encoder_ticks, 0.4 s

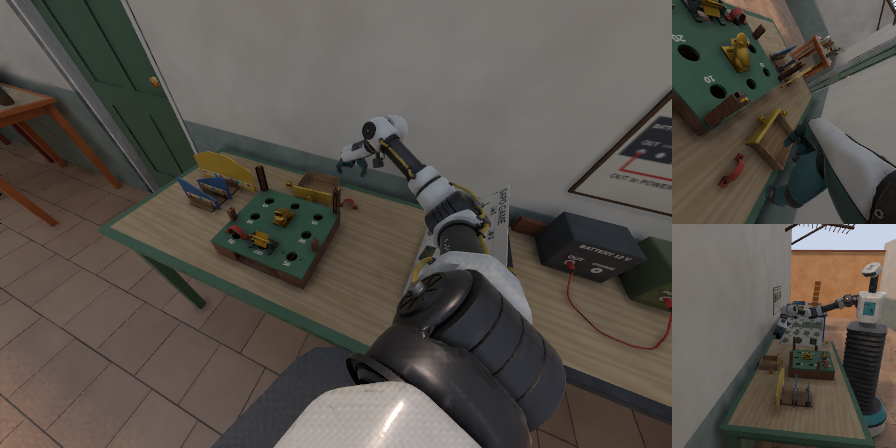R joints 24 63 78 75 -68 -49, 496 -604 186, 15 -24 -96, 85 53 0, 42, tips 15 7 124, 15 86 125, 6 44 75, -10 40 66, -21 39 60. Torso joints 326. Base. Head -46 46. Camera 71 -64 665, 45 -50 -74, -72 -70 3
2324,2768,2937,2896,1273,1487,42,15,7,124,15,86,125,6,44,75,-10,40,66,-21,39,60,326,0,0,2048,1527,2570

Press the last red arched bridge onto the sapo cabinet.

2296,2679,2851,2853,1349,1395,42,15,8,124,15,86,125,6,43,75,-10,40,66,-21,39,59,326,0,0,2048,1527,2570
